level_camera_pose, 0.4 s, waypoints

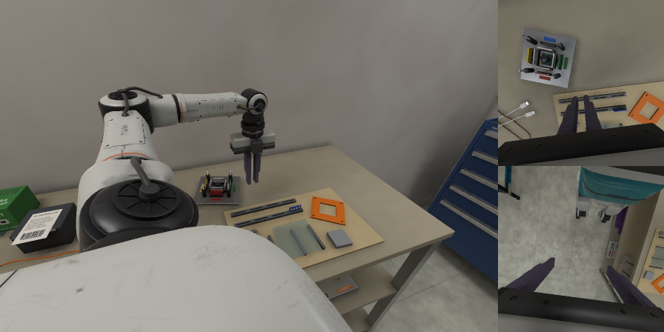R 319 189 -83, 0 100 0, -34 0 94, 128. L 10 421 570, 0 100 0, 94 0 33, 14. Base. Head 70 33. Camera 1394, 0 54 84, 100 0 0
R580547229500600500466500594128 L503605393500600500594500533014 B500500500 E500500

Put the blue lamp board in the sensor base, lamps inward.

L516605388500600500599500490014
